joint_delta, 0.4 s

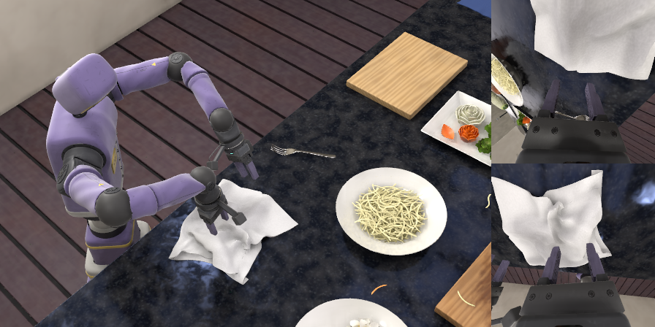R joints -39 130 38 106 -70 65 76, 375 -221 124, 12 0 -99, -57 -82 -7, 40. L joints 101 20 -103 86 85 -52 -66, 454 -29 85, 35 -35 -87, -61 62 -49, 40. Torso joints 396. Camera 503 -1168 1440, -3 66 -75, 100 -3 -6

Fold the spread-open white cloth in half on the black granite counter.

R518485488511489509491500 L501501500504499500503500
